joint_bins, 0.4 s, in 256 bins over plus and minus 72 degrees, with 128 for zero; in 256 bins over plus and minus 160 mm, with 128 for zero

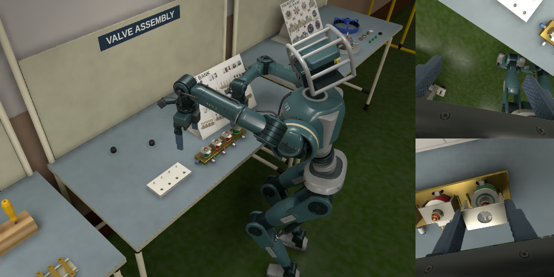R joints 84 27 -81 114 88 -98 106, 370 -59 905, -1 0 -100, -33 -94 0, 52. L joints -9 135 19 79 134 -102 6, 395 427 1188, 0 0 -100, 0 -100 0, 110. Torso joints 325. Base. Camera -59 1302 2039, 30 -69 -66, -92 -40 0

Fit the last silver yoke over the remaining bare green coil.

127 129 123 128 125 132 128 110 128 128 128 127 128 127 128 255 126 128 128 128
